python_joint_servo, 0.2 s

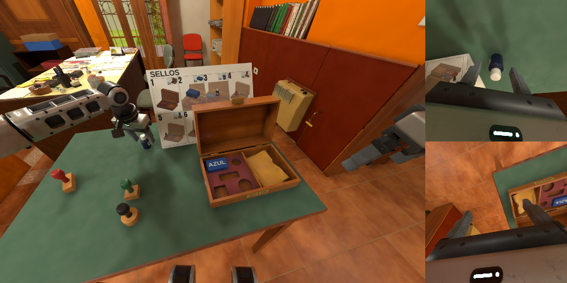R joints 101 90 -76 133 -79 98 -146, 314 -330 201, 20 4 -98, -18 98 0, 110. L joints 75 49 -78 83 76 -81 24, 540 287 45, 16 -3 -99, 16 99 0, 62. Torso joints 330. Base. Camera 123 2 429, 73 1 -68, 2 -100 0
right.servo_j([1.763, 1.572, -1.335, 2.321, -1.387, 1.705, -2.551])
right.gripper.move(0.110)
left.servo_j([1.312, 0.854, -1.354, 1.449, 1.335, -1.417, 0.417])
left.gripper.move(0.062)
torso.move(0.330)
base.move(0.000, 0.000, 0.000)

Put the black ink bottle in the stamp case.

left.servo_j([1.297, 0.849, -1.357, 1.439, 1.326, -1.399, 0.413])
